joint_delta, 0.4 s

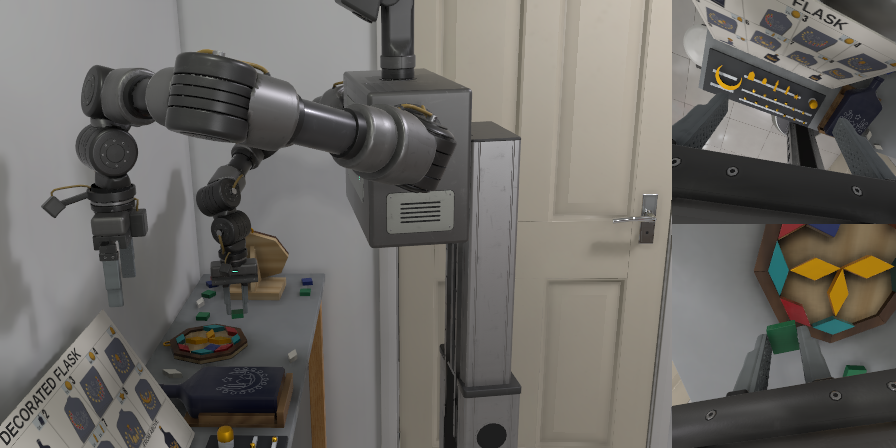R joints 68 51 -106 110 -62 -24 52, 391 -342 72, 0 0 -100, 100 5 0, 28. L joints 114 37 -108 100 -84 19 151, 532 292 395, 0 0 -100, 0 -100 0, 110. Torso joints 933. Base. Camera 309 1408 814, -9 -95 -29, -99 10 -3

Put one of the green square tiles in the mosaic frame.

R532470480443515542405495 L502499500499499502499500 T498 B500500500
